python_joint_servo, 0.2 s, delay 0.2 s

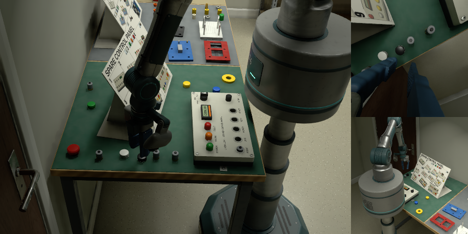R joints -26 65 91 0 24 -11, 546 254 83, -1 0 -100, -60 80 0, 30. Torso joints 463. Base. Camera 568 1084 911, -10 -76 -64, -99 10 4
arm.servo_j([-0.456, 1.141, 1.584, 0.003, 0.421, -0.190])
arm.gripper.move(0.030)
torso.move(0.463)
base.move(0.000, 0.000, 0.000)

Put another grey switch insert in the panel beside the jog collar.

arm.servo_j([-0.347, 1.278, 1.248, -0.004, 0.613, -0.255])
